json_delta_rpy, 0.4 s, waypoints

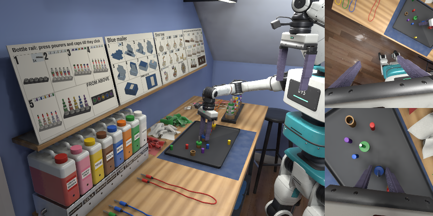R 494 -272 913, 8 3 -100, 31 -95 0, 46. L 331 173 1337, 0 0 -100, 0 -100 0, 128. Base. Camera 886 967 1548, -11 -93 -34, -99 12 0

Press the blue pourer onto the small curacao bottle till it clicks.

{"right": {"position": {"x": 0.0, "y": -0.1, "z": 0.1}, "rotation": {"roll": 0.1, "pitch": 0.0, "yaw": -0.4}, "grip": 0.19}, "left": {"position": {"x": -0.1, "y": -0.8, "z": 0.1}}, "base": {"forward": -0.3, "left": -0.1, "turn_left": 0.0}}
